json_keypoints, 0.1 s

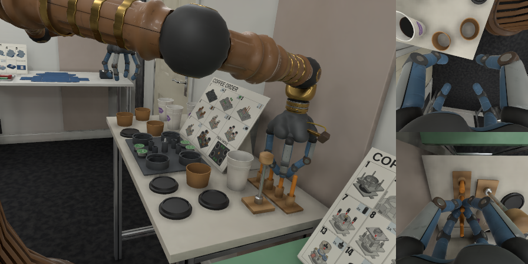R 790 -394 94, -1 0 -100, -71 71 0, 7, tips 0 -13 178, 15 0 177, 0 14 178, -13 0 178. L 483 479 217, 0 0 -100, -51 -86 0, 96, tips 0 58 179, 58 0 179, 0 -57 179, -57 0 179. Base. Camera 222 -972 453, 41 85 -33, 91 -41 9
{"right": {"points": [790.6, -394.0, 214.4, 799.6, -403.9, 94.4, 780.3, -384.6, 94.5], "thumb": [0.0, -13.3, 178.3], "index": [14.6, -0.4, 177.4], "middle": [-0.1, 13.6, 178.3], "ring": [-12.7, 0.0, 178.0]}, "left": {"points": [483.0, 479.7, 336.8, 453.6, 429.5, 217.0, 512.4, 529.0, 216.6], "thumb": [0.0, 58.1, 178.9], "index": [57.6, 0.0, 178.7], "middle": [0.0, -57.1, 178.7], "ring": [-57.1, 0.0, 178.7]}, "base": [0.0, 0.0, 0.000]}

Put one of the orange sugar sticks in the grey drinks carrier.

{"right": {"points": [790.9, -394.6, 230.3, 797.4, -401.9, 110.3, 783.3, -387.7, 110.4], "thumb": [0.0, -8.3, 175.9], "index": [9.1, -0.4, 174.3], "middle": [-0.3, 6.2, 174.1], "ring": [-5.6, 0.0, 173.9]}, "left": {"points": [482.9, 479.6, 336.9, 453.5, 429.2, 217.1, 512.4, 529.0, 216.8], "thumb": [0.0, 57.6, 178.1], "index": [58.0, 0.0, 178.8], "middle": [0.0, -57.5, 178.8], "ring": [-57.5, 0.0, 178.8]}}
